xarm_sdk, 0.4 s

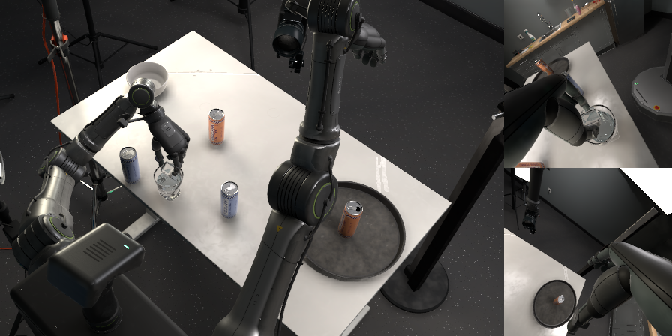R 710 -29 695, 0 0 -100, 100 0 0, 114, tips 18 -13 147, 25 124 148, 5 125 149, -15 125 145, -33 123 122. L 544 383 131, -10 -1 -99, -11 99 0, 18, tips 18 -31 148, 18 -81 149, 8 -52 79, -12 -49 70, -26 -49 64. Camera -119 -461 1534, 48 37 -80, 67 -74 5
right.set_servo_cartesian([709.7, -28.9, 694.8, -179.8, 0.1, 90.0])
right.set_gripper_position(850)
right.move_thumb(17.7, -12.7, 147.0)
right.move_index(25.1, 124.1, 148.4)
right.move_middle(4.7, 124.6, 149.1)
right.move_ring(-14.9, 125.1, 144.7)
right.move_little(-33.4, 123.0, 122.4)
left.set_servo_cartesian([544.3, 382.6, 131.3, 179.9, -6.0, -173.7])
left.set_gripper_position(132)
left.move_thumb(17.6, -31.1, 148.3)
left.move_index(18.1, -81.2, 149.3)
left.move_middle(7.6, -52.0, 79.4)
left.move_ring(-11.5, -49.2, 70.3)
left.move_little(-25.8, -48.7, 64.1)

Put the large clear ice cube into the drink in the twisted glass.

right.set_servo_cartesian([709.5, -28.8, 695.1, -179.9, 0.1, 90.0])
left.set_servo_cartesian([543.2, 382.2, 113.7, 179.9, -6.0, -173.7])
left.set_gripper_position(23)
left.move_thumb(18.1, -36.8, 147.3)
left.move_index(18.0, -75.3, 148.2)
left.move_middle(7.5, -52.0, 79.3)
left.move_ring(-11.6, -49.3, 70.0)
left.move_little(-25.5, -48.7, 64.1)
